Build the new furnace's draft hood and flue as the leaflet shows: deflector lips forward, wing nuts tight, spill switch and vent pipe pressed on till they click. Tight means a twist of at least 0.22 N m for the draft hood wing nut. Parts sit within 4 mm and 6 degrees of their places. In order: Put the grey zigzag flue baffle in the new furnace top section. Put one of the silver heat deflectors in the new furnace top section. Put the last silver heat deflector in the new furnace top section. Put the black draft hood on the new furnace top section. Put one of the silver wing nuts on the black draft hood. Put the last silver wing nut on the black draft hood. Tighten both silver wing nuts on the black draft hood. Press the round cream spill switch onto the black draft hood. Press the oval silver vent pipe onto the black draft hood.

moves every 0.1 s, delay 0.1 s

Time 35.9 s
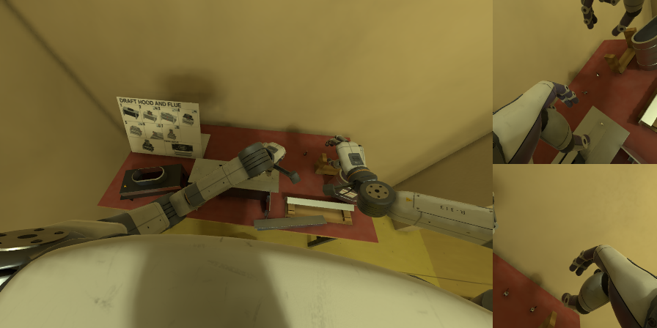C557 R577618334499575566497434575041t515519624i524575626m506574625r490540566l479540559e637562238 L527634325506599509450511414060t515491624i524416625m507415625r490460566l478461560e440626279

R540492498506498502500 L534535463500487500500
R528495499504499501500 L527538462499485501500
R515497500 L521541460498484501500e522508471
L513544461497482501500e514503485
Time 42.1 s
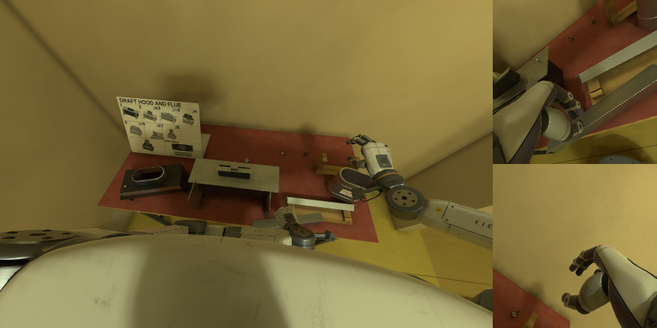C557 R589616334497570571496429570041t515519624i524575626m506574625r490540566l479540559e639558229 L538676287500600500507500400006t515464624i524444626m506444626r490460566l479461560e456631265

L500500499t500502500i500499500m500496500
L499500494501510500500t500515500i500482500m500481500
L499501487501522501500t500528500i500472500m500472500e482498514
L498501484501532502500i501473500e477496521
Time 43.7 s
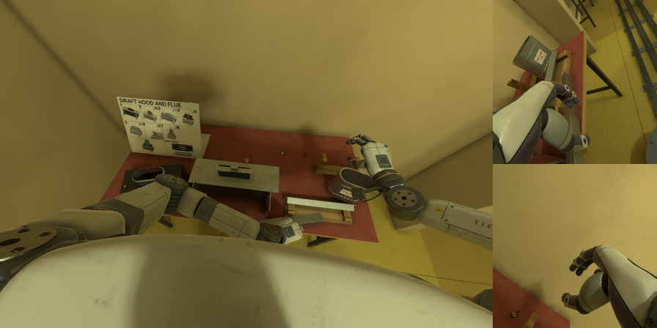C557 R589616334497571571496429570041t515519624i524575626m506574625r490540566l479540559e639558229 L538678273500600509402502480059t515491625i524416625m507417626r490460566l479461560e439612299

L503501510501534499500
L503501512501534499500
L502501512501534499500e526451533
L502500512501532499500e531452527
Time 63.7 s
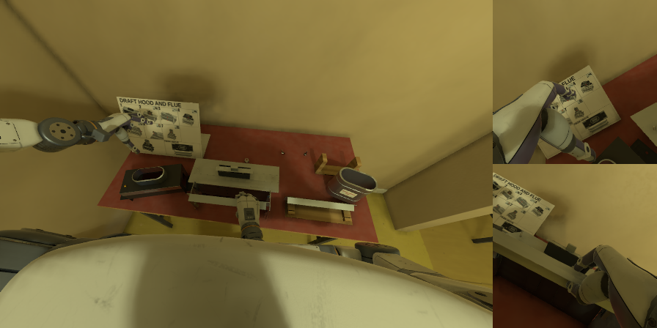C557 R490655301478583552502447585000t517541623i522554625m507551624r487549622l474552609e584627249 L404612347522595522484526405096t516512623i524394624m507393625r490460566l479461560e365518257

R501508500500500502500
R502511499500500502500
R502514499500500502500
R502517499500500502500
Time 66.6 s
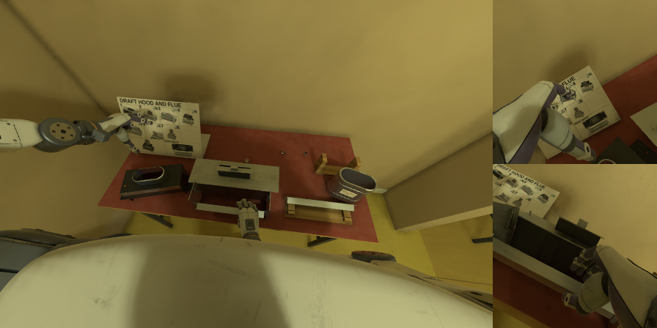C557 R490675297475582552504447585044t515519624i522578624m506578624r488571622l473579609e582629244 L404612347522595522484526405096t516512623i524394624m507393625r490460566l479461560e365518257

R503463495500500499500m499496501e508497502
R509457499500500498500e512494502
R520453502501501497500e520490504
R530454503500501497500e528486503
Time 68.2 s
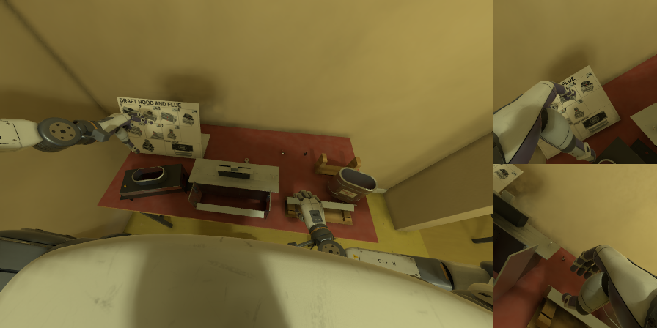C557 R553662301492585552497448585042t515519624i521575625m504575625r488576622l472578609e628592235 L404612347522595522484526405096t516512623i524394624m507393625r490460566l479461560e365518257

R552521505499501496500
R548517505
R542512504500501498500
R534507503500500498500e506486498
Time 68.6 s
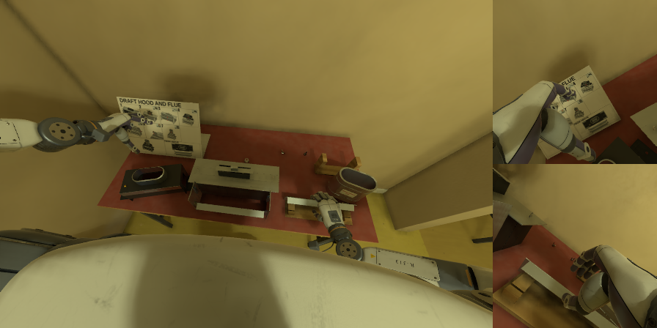C557 R573670303495586551495448585042t515519624i521575625m504575625r488576622l472578609e632585231 L404612347522595522484526405096t516512623i524394624m507393625r490460566l479461560e365518257

R520503502
R508501501
hold
hold
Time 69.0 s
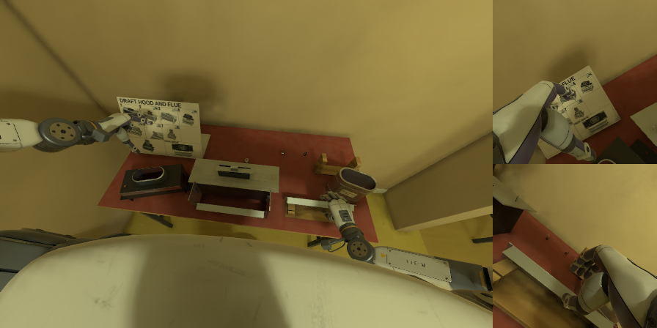C557 R580671304496586551494448586042t515519624i521575625m504575625r488576622l472578609e633583231 L404612347522595522484526405096t516512623i524394624m507393625r490460566l479461560e365518257

R500510504t500499501r500498500l500498500
R500521509500501500500t500507500i499496500m500498500
R501530512t500502500i500498500
R501529512t500510498i500494499m500497499
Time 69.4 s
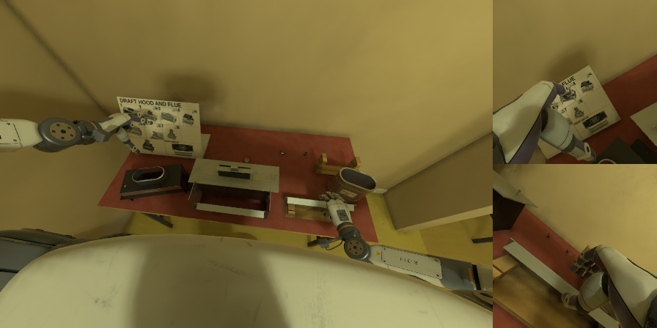C557 R580678307497586552495448586036t515522624i521573625m504574625r488574622l472576609e630588234 L404612347522595522484526405096t516512623i524394624m507393625r490460566l479461560e365518257

R501525508t500498500i500501500m500499500
R501519505i500501500
R501511501
R500504500
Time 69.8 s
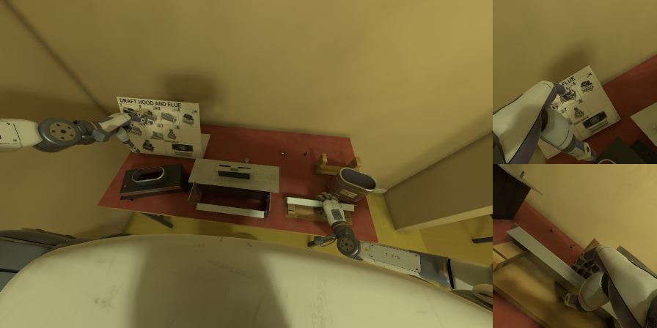C557 R580686309497586552495448585037t515521624i521573625m504573625r488574622l472576609e627593236 L404612347522595522484526405096t516512623i524394624m507393625r490460566l479461560e365518257

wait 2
R500501501t500504500i500495500m500495500r500494500l500495500
R500502503
R501502504i500495500m500495500r500494500l500495500
R501502504t500503500i500495500m500495500r500494500l500495500
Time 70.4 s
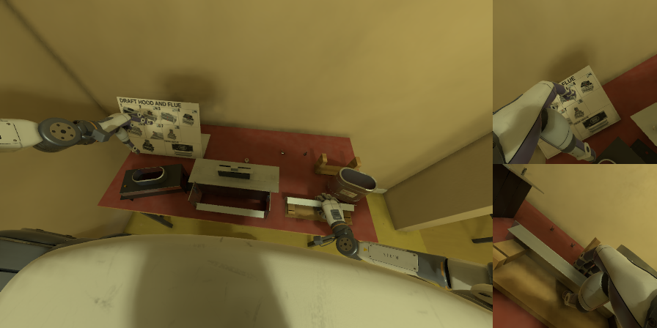C557 R580687309497586551495448586030t515524624i521569625m504569625r488569622l472571609e627594236 L404612347522595522484526405096t516512623i524394624m507393625r490460566l479461560e365518257

R500502503t499503500i500495500m500495500r500494500l500495500
R500502503i500495500m500495500r500494500l500495500
Rt500503500i500495500m500495500r500494500l500495500
Rt500503500i500495500m500495500r500494500l500495500
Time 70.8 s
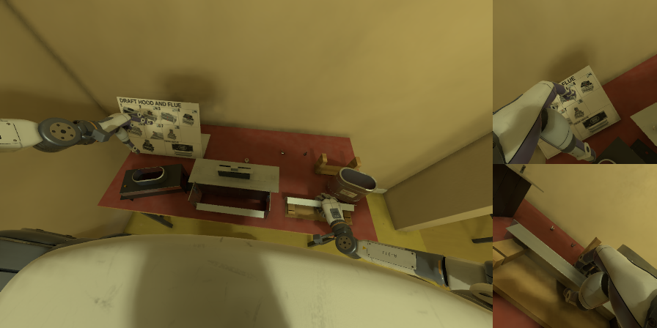C557 R580687310497586551495449586021t515528624i521564625m504564625r488563622l472566609e626594236 L404612347522595522484526405096t516512623i524394624m507393625r490460566l479461560e365518257

Ri500495500m500495500r500494499l500495500
Rt500503500i500495500m500495500r500494499l500495500
Rt500504500i500501500m500495500r500494500l500495500
Ri500501500m500495500l500495500
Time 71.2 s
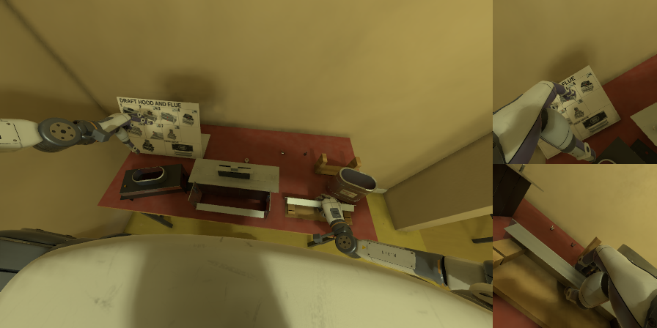C557 R580687311497586551495448586013t515530624i521559626m504558625r488555621l472560609e626594236 L404612347522595522484526405096t516512623i524394624m507393625r490460566l479461560e365518257

Rt500504501m500495500r500499500l500495500
Rt500504501m500499500r500501499l500496500
Rt500501500i500498500m500498499r500498499l500497500
Rt501514495i499491497m501495497
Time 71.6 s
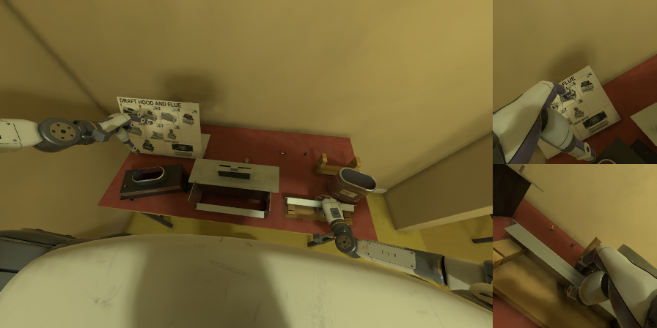C557 R580687311497586552495448586008t515534625i521560626m504554626r487553622l472555610e626594237 L404612347522595522484526405096t516512623i524394624m507393625r490460566l479461560e365518257

Rt503528487i499483493m501490495r501496498l501497499
Rt505536480i499479490m501487493r501494497l502496499
Rt503529484r501494497l502495498
Rm501488494r501495498
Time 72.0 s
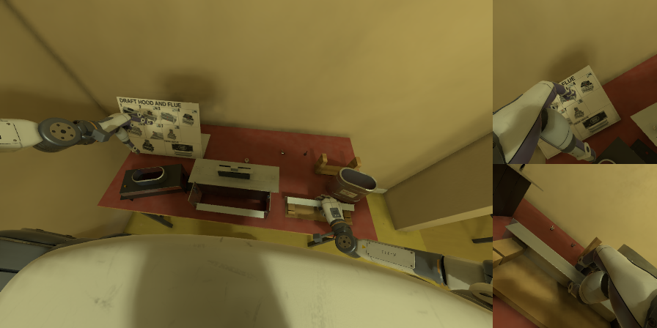C557 R580687311497586551495448586000t516542622i520556624m504552625r488551621l472554610e626595236 L404612347522595522484525405096t516512623i524394624m507393625r490460566l479461560e365518257

Rt503526486
Ri503481492
hold
hold
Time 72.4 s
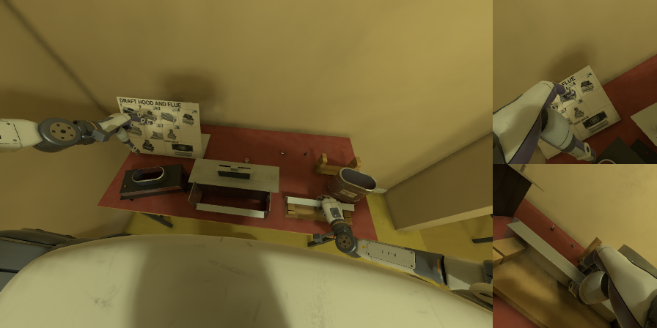C557 R581687311497586551494448585000t518543621i522556624m504551625r488551621l472553609e626594236 L404612347522595522484526405096t516512623i524394624m507393625r490460566l479461560e365518257

R498489498t499526487i496482492
R498478497e509485498
R498470497
R499470498t496526486m501490494l502497499
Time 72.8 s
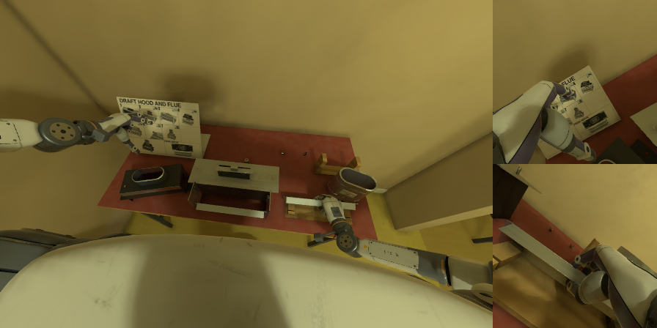C557 R580684311497586551495449586000t521543621i530555624m504550625r488550621l473552609e627592236 L403612347522595522484526405096t516512623i524394624m507393625r490460566l479461560e365518257

R500481499
R501491501t495524488m502491494l503497499
Rt495525488i491482491
Rt496526487i491481491m502490494r500496498
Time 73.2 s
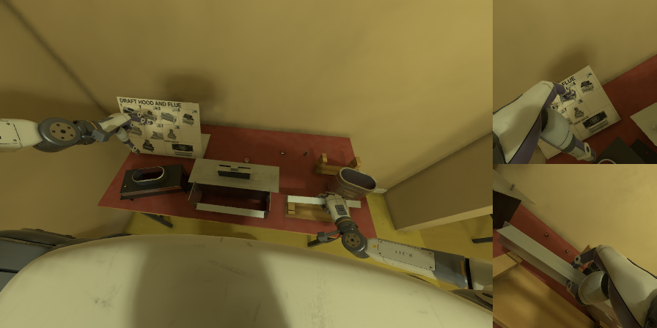C557 R581676311497586551495449586000t520542621i529555624m503550625r488550621l473552609e630587235 L404612347522595522484526405096t516512623i524394624m507393625r490460566l479461560e365518257

Rm499490494
R499492500i502481492l501499499
R497478500
R493463501t499524488i503480491m501489493r501496499l499500500
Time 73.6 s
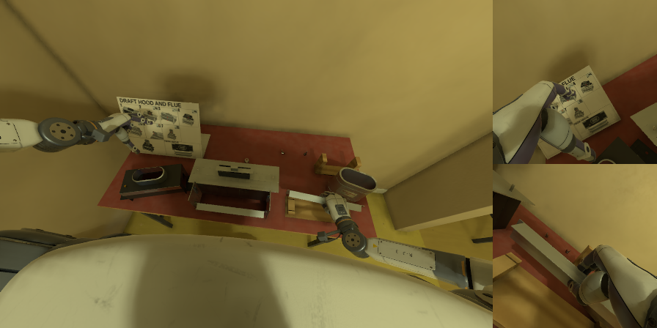C557 R580675311497586551495449586000t516543621i517556624m504551625r488549620l475550608e631587235 L404612347522595522484526405096t516512623i524394624m507393625r490460566l479461560e365518257

R489453500
R483448500499500501500
R479445500
R473448501m503488493r501495498l499499500e505484501
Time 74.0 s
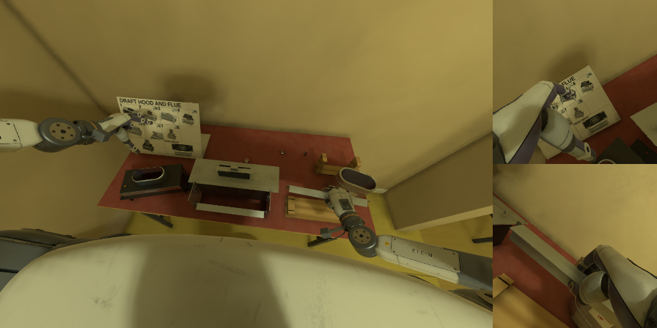C557 R576659311497586551495449586000t516543621i518556624m502550624r488548621l474551608e634578232 L404612347522595522484526405096t516512623i524394624m507393625r490460566l479461560e365518257

R467452501500500501500
R460457502
R455463501m498489494l500498499
R451469502500499501500
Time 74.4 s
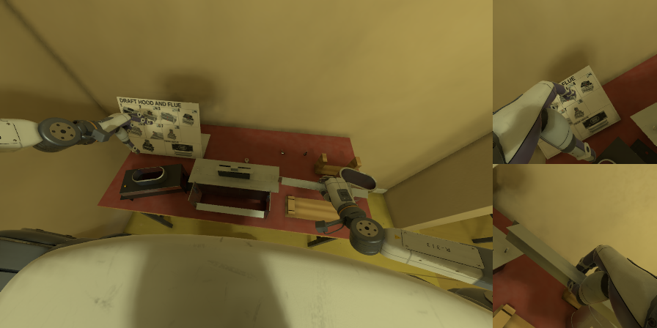C557 R564640311496586550496449586000t517542621i519554624m508551625r488548621l472550609e635575233 L404612347522595522484526405096t516512623i524394624m507393625r490460566l479461560e365518257

R447476502499500502500i501483492e480536535
R444483502t498524488i501482491e472544542
R442489501e462549544
R441496501500500501500e454550541
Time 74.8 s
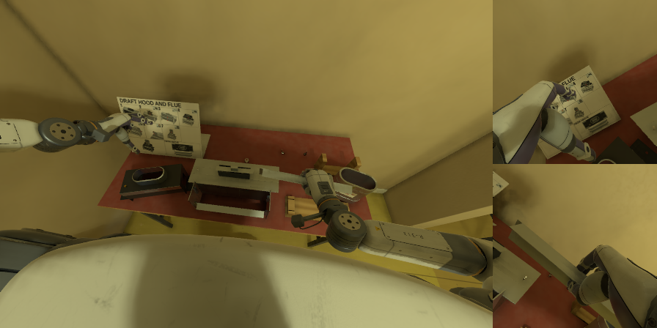C557 R544630312494587550497450587000t516542621i518555624m506551625r488548621l472549608e628588246 L403612347522595522484526405096t516512623i524394624m507393625r490460566l479461560e365518257

R441500502e449547537
R441506502499500501500e444544532
R441509501499500501500t497523489i498482492m498489493l501498500e442539527
R442514501e443533521
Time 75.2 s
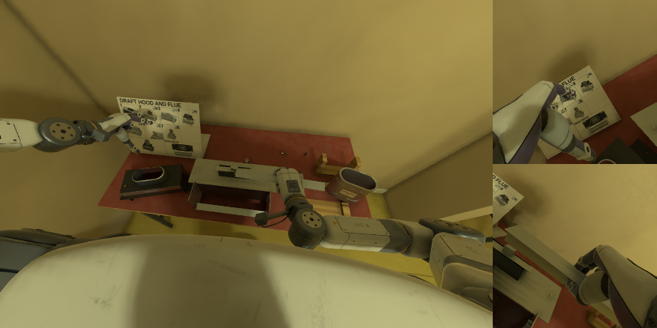C557 R519630312494587549498451587000t517542621i522555624m507551625r488548621l472550608e603610263 L404612347522595522484526405096t516512623i524394624m507393625r490460566l479461560e365518257

R444517501500499501500e445528515
R447521501t496523489m503490494r501495497l502499499e448524510
R449524501500500501500e450520506
R454526501e455516503
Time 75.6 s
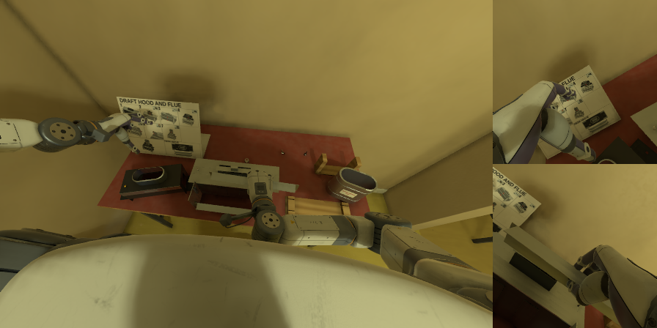C557 R500636313493587549498451587000t517542621i523555625m502550624r488548621l472550609e587618267 L404612347522595522484526405096t516512623i524394624m507393625r490460566l479461560e365518257

R460527501499500501500r501494497l502497499e462512500
R470527500e473509498
R479526499e482506496
R489519500
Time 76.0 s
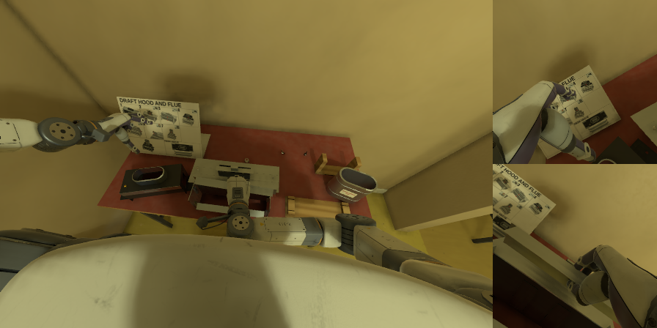C557 R484647313492587548498452588000t517542621i523555625m504550624r488548621l473550609e572624267 L404612347522595522484526405096t516512623i524394624m507393625r490460566l479461560e365518257

R495510500
R499502500500500501500
hold
hold
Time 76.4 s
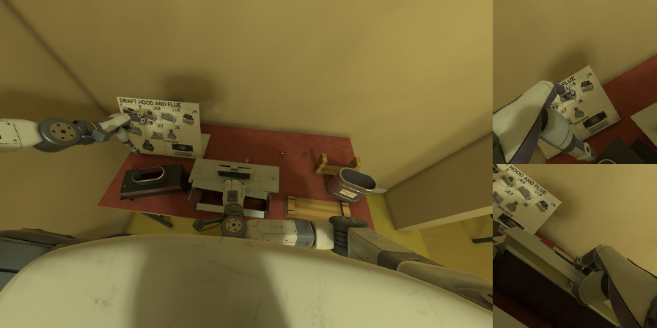C557 R480652313492587548498452588000t517542621i523555625m504550624r488548621l473550609e569625266 L404612347522595522484526405096t516512623i524394624m507393625r490460566l479461560e365518257

hold
R501500499501496502500
R501500499501493503500
R502500499501494503500
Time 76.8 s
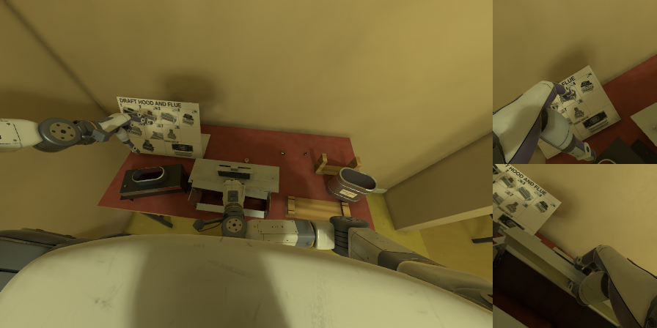C557 R480652313490587548498451587000t517542621i523555625m504550624r488548621l473550609e570625266 L404612347522595522484526405096t516512623i524394624m507393625r490460566l479461560e365518257

R501500499500497501500
R501501499500499499500
R500502500499500498500
R501503500499500498500
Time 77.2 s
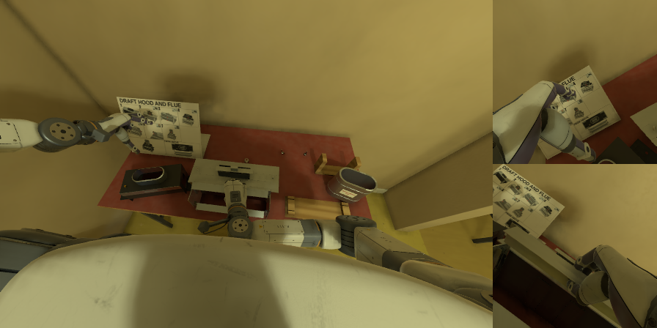C557 R481652313486586548494451587000t517542621i523555625m504550624r488548621l473550609e573624266 L403612347522595522484526405096t516512623i524394624m507393625r490460566l479461560e365518257

R500505500500500498500
R500506500500500498500
R498505500
R497504500i497481490r501493496
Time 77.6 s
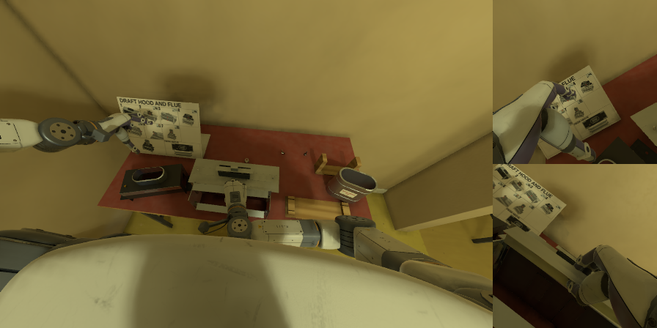C557 R481654313488587548492451587000t517542621i523555625m504550624r488548621l473550609e572624266 L404612347522595522484526405096t516512623i524394624m507393625r490460566l479461560e365518257

R497503500
R498504500
R500504500500500501500
R501506499500500502500i500480490r501495497
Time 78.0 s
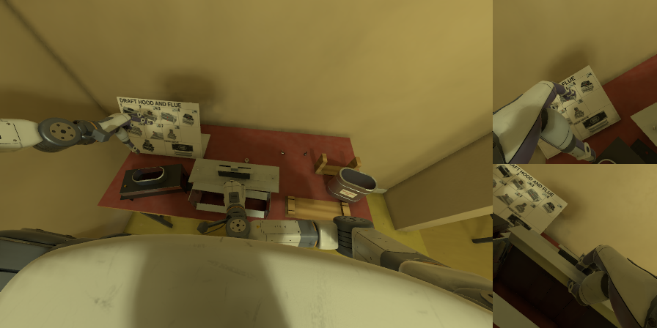C557 R480656313488587548492452587000t516542621i520555624m504550624r488547620l473549608e572624266 L404612347522595522484526405096t516512623i524394624m507393625r490460566l479461560e365518257

R502507499e503500500
R502510499501500502500e503500500
R502512500501500502500
R501517500
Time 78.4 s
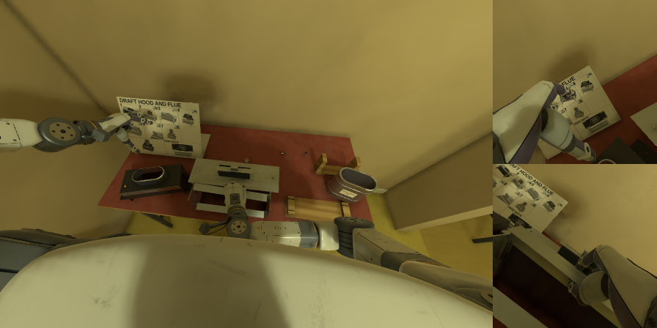C557 R480659313486587548494451587000t516542621i520555624m504550624r487547620l473549608e572624265 L404612347522595522484526405096t516512623i524394624m507393625r490460566l479461560e365518257

R500519500
R500520500
R500518500l500498499
R500511500
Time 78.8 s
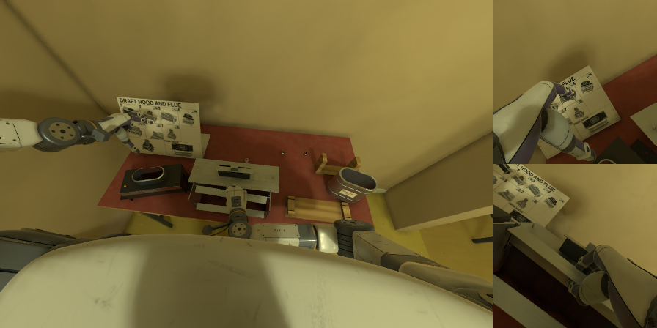C557 R481666313486586548494451587000t516542621i520555624m504550624r487547620l473549608e572625264 L404612347522595522484526405096t516512623i524394624m507393625r490460566l479461560e365518257

R500504500
Rl501500500
hold
hold
R500492500e501497504
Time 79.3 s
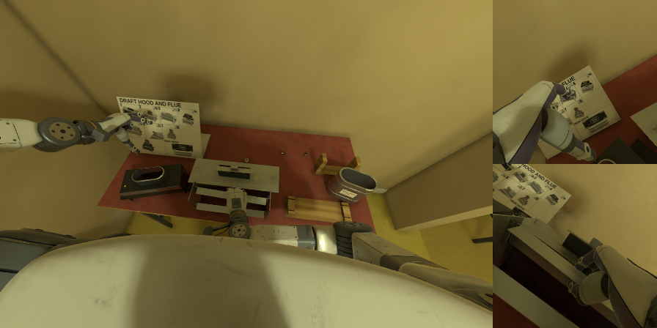C557 R481669313485586548494451587000t516542621i520555624m504550624r487547620l473549608e572626263 L404612347522595522484526405096t516512623i524394624m507393625r490460566l479461560e365518257

R500483500l500498499e503496506
R500476500e503496506
R500475500e503497505
R500476500l500499500e502497505
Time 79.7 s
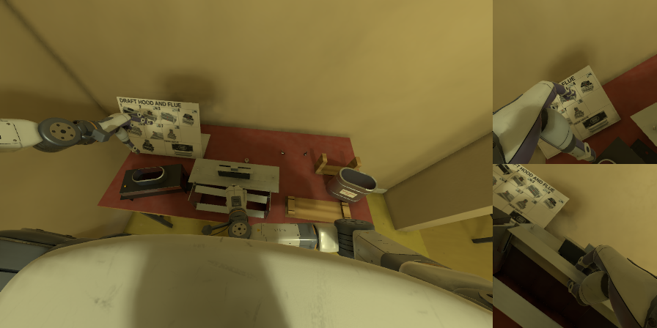C557 R481663313485586548494451587000t516542621i520555624m504550624r487547620l472548608e572625264 L404612347522595522484526405096t516512623i524394624m507393625r490460566l479461560e365518257

R500478500e502497505
R500480500500498499500
R500482500500496498500l500500499
R500488501
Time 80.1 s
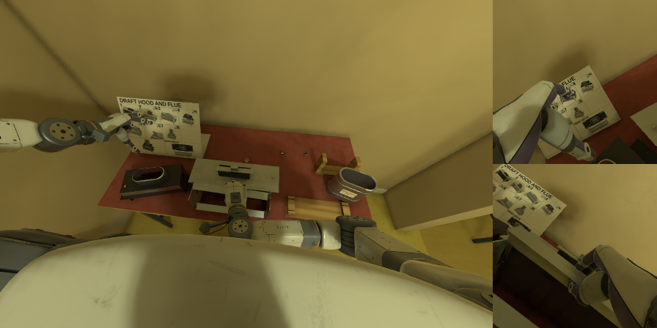C557 R481654313485587548492451587000t516542621i520555624m504550624r487547620l472548608e573624266 L404612347522595522484526405096t516512623i524394624m507393625r490460566l479461560e365518257

hold
R500499500
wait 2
R500500499r502495497l501498500
R500501499501500499500
R500503499501500498500
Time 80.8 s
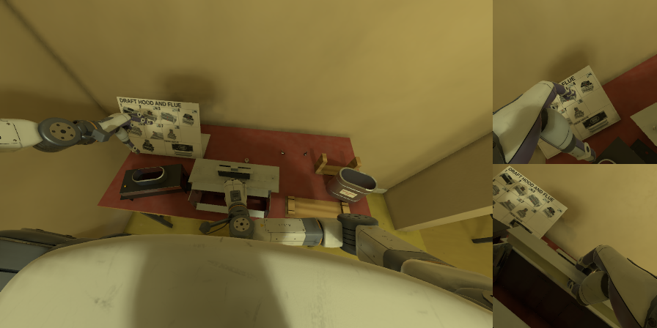C557 R481652313485587548490451586000t516542621i520555624m504550624r487547620l471549608e574623267 L404612347522595522484526405096t516512623i524394624m507393625r490460566l479461560e365518257

R500505499500500498500
R499506499
R498506500
R497504500
